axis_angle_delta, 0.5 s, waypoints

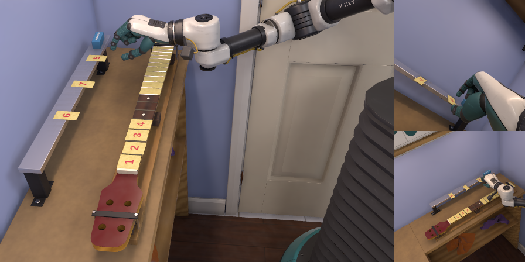R 533 -582 113, 60 -42 -68, 56 -39 73, 10, tips 15 29 125, 15 64 125, 6 44 74, -10 40 66, -22 40 60. Base. Camera 800 279 617, -37 -65 -66, -87 50 0

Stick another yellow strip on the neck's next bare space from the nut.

position: 0.0 -1.7 -0.7; rotation: -0.60 -0.80 0.00 4.8; gripper: 1.0; thumb: 0.0 0.0 0.0; index: 0.0 0.1 0.0; middle: -0.1 0.0 0.0; ring: 0.0 0.0 0.0; little: 0.0 -0.1 0.0
base: 0.0 0.0 0.0
